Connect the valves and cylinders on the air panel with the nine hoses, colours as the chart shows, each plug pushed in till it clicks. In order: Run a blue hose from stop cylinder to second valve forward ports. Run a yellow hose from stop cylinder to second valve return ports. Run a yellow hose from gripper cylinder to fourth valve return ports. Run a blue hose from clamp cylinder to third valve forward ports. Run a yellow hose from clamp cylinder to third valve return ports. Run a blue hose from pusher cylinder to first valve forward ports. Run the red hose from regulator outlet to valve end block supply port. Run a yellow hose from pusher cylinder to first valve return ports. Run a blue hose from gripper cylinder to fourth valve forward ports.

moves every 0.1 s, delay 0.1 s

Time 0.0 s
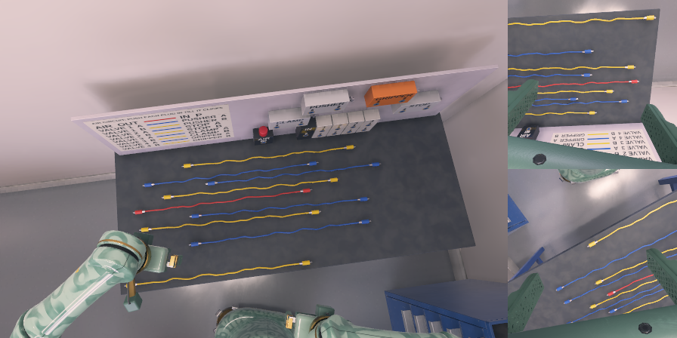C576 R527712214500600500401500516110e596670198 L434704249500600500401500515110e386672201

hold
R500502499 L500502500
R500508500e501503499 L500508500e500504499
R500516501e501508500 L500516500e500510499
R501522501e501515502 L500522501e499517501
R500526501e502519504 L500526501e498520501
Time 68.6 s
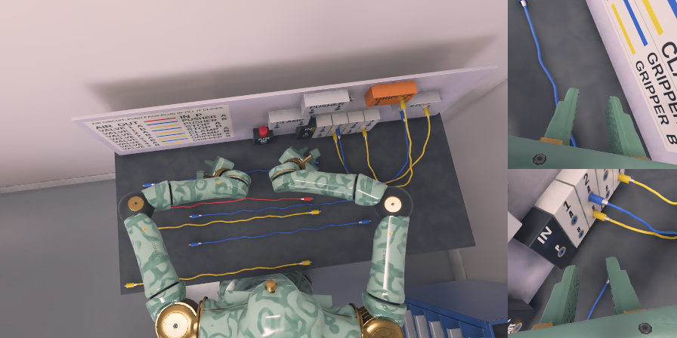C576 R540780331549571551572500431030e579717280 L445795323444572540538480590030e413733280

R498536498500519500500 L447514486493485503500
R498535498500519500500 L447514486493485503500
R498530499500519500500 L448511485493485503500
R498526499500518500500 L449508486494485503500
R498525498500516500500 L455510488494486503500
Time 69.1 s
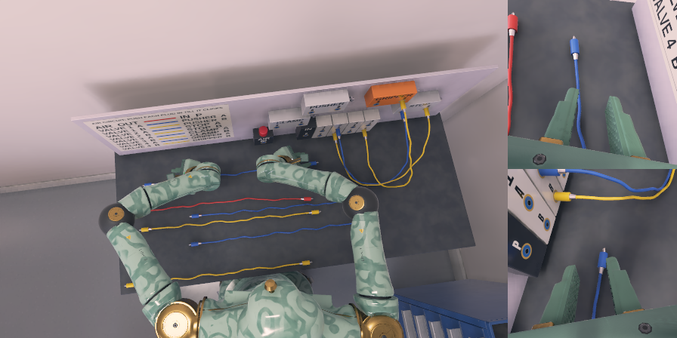C576 R539798331564571530542500409030e562729282 L416803316432573513512494599030e400735272

R498526498500513500500 L464515490495489503500
R499521499500508500500 L479514494497494502500
R500514500 L493510497
L499505499
R500501499
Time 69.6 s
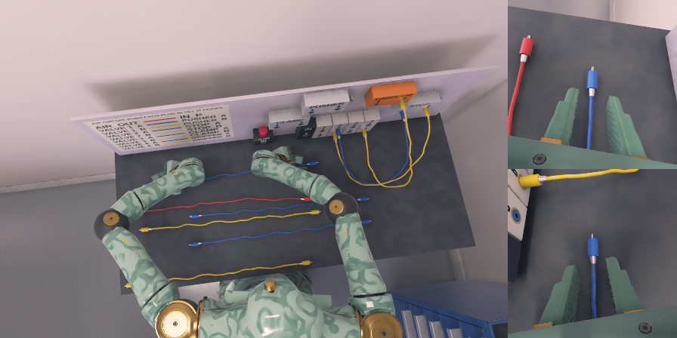C576 R538809331568571518526500404030e552740280 L403809312429571499498500600030e396738268

hold
hold
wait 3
R499500500
hold
hold
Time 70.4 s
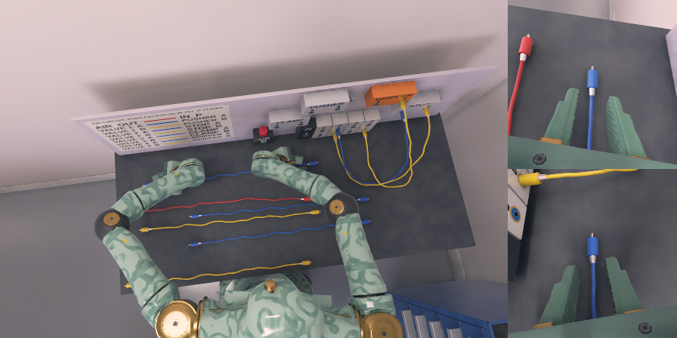C576 R538809331568571519527500404030e552740280 L403810312429571499499500600030e396738268

hold
R513506503500501500496 L488507499500499500496
R525514506 L477514499
R527519507500501500500 L474519499
R522519505500501500500 L479519499501500500500
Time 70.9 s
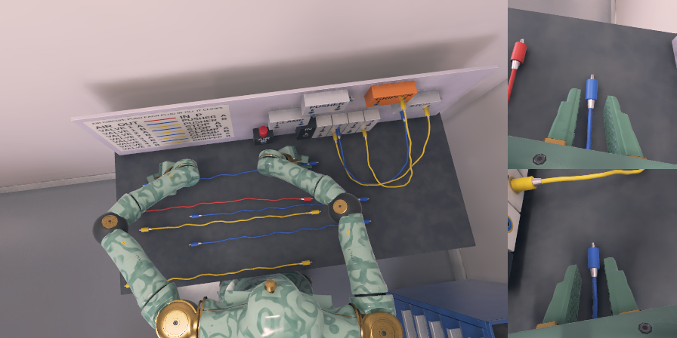C576 R546815333568571518526500403026e557744280 L395815312429571498498501600026e393742265

R513516502 L487515498
R505510501 L496510499
R501504500 L500505499
hold
hold
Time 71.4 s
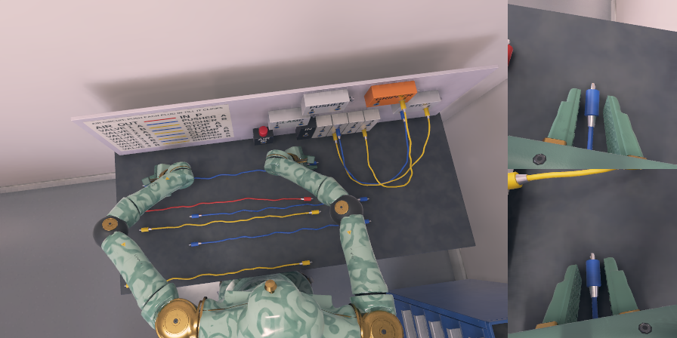C576 R550820334569571518525500403026e557747279 L392820312429571499497499600026e393744264

R500500500500500500490 L501500500500500500490
R500499500500500500474 L501499500500500500474
hold
hold
R500499499
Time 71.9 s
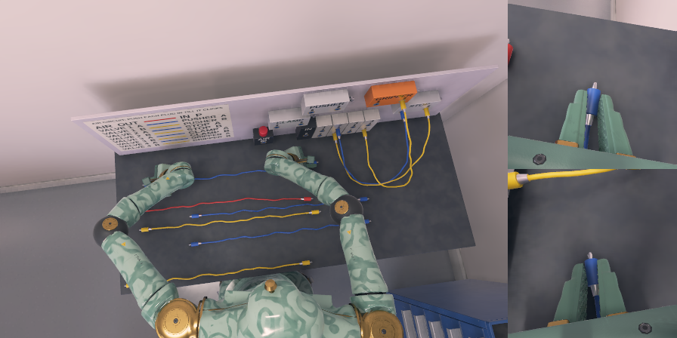C576 R550820334569571518525500403013e557747279 L392820312429571499497499600013e393744264

R500498499 L500498499
R499492499 L500492499
R499485499 L503484500500501500500
R498479498500495500500 L514472502500505500500
R497476497500490500500 L526463504499509500500
R498478496500487500500 L536460506499513500500
